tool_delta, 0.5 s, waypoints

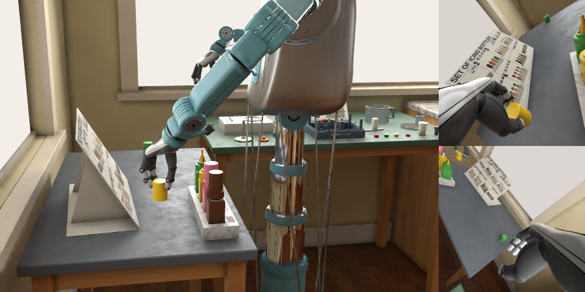R -55 310 2113, 0 100 0, -87 0 -49, 35, tips 16 22 124, 21 72 126, 4 72 125. L -150 445 1251, -1 100 -1, 83 0 -55, 30, tips 15 -24 124, 22 -68 125, 4 -69 125. Base. Camera 588, 0 26 96, 100 -1 0

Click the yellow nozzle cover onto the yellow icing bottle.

R500500500500500500501t500499500 L626506425500500570486t502474491i499517495m500509497
